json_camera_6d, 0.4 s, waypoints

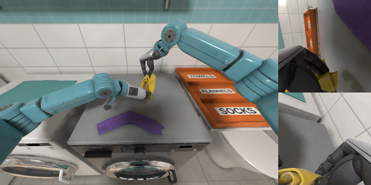R 38 -95 491, 0 77 64, -67 -48 57, 3, tips 11 30 125, 21 46 124, 4 51 127. L 5 11 503, 14 4 99, -98 -12 15, 43, tips 15 -18 124, 21 -76 125, 4 -76 126. Base. Head 0 40. Camera 396, 0 -76 -65
{"right": {"position": [0.038, -0.095, 0.491], "rotation": [-0.746, 0.428, -0.510, -0.666, -0.479, 0.572], "gripper": 0.003, "thumb": [0.011, 0.030, 0.125], "index": [0.021, 0.046, 0.124], "middle": [0.004, 0.051, 0.127]}, "left": {"position": [0.005, 0.011, 0.503], "rotation": [-0.121, 0.992, -0.023, -0.982, -0.116, 0.147], "gripper": 0.043, "thumb": [0.015, -0.018, 0.124], "index": [0.021, -0.076, 0.125], "middle": [0.004, -0.076, 0.126]}, "base": [0.000, 0.000, 0.000], "head": [0.000, 0.701]}

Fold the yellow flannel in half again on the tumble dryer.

{"right": {"position": [0.038, -0.095, 0.491], "rotation": [-0.746, 0.428, -0.510, -0.666, -0.478, 0.573], "gripper": 0.000, "thumb": [0.018, 0.068, 0.108], "index": [0.018, 0.025, 0.112], "middle": [0.005, 0.036, 0.118]}, "left": {"position": [0.007, 0.002, 0.512], "rotation": [-0.121, 0.993, -0.019, -0.982, -0.117, 0.147], "gripper": 0.043, "thumb": [0.015, -0.017, 0.124], "index": [0.021, -0.076, 0.125], "middle": [0.004, -0.076, 0.126]}, "base": [0.000, 0.000, 0.000], "head": [0.002, 0.701]}
